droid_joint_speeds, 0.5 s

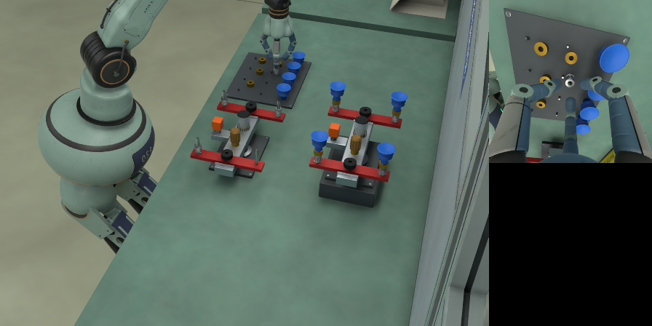R joints -45 25 98 -9 50 69, 342 355 66, 0 0 -100, 94 -33 0, 32, tips 0 -24 146, 22 13 146, -20 12 146. Torso joints 230. Base. Camera 791 -1382 1230, -23 71 -66, 95 30 -1

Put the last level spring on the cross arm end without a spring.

[0.00, -0.02, -0.01, 0.00, 0.03, -0.15, 0.77, 0.000, -0.007, 0.003, 0.005, 0.003, 0.005, -0.009, 0.005, 0.004, 0.000, 0.000, 0.000, 0.000]
